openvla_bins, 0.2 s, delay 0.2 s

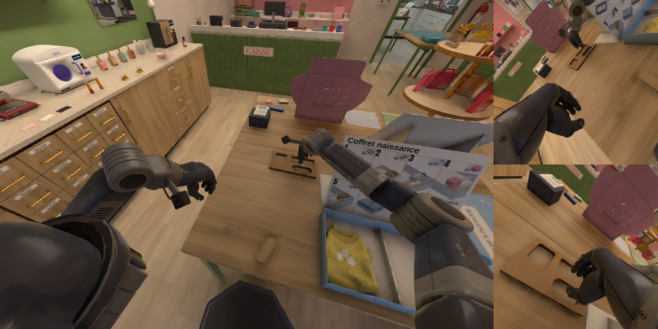R 247 -28 755, 1 63 77, 27 -75 61, 27, tips 15 26 124, 21 68 125, 4 68 126, -13 69 122, -28 71 109. L -126 87 497, 0 67 74, -65 56 -51, 15, tips 15 -32 125, 21 -62 125, 4 -62 126, -13 -62 122, -28 -64 109. Base. Head 14 48. Camera 619, 0 -67 -74

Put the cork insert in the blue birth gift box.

129 128 134 128 128 128 73 128 128 128 128 128 128 128 128 128 128 128 128 128 128 128 128 128 127 128 128 128 39 128 128 128 128 128 128 128 128 128 128 128 128 128 128 128 128 128 128 128 128
